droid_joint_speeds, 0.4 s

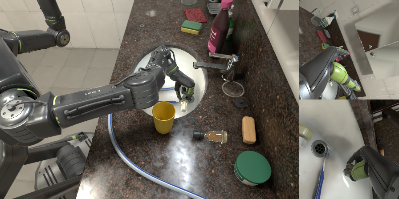R joints 92 27 -114 70 60 -97 84, 568 -317 767, -34 -35 -87, 67 -74 3, 5, tips 15 33 124, 15 62 125, 6 44 65, -10 42 58, -21 41 53. L joints 58 19 4 122 66 -84 109, 454 119 1217, 11 -98 17, -98 -8 19, 96, tips 15 12 123, 21 -106 124, 4 -106 125, -13 -107 122, -28 -104 102. Torso joints 280. Camera 138 -654 1463, 36 50 -79, 77 -63 -5

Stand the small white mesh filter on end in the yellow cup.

[0.28, 0.48, 0.11, 0.80, 0.02, 0.02, 0.32, 1.00, 0.000, 0.000, 0.000, 0.000, -0.002, -0.001, 0.000, 0.000, 0.000, 0.000, 0.000, 0.000, -0.001, -0.001, 0.003, 0.00, 0.00, 0.00, 0.00, 0.00, 0.00, 0.00, 0.00, 0.000, 0.000, 0.000, 0.000, 0.000, 0.000, 0.000, 0.000, 0.000, 0.000, 0.000, 0.000, 0.000, 0.000, 0.000, 0.000]
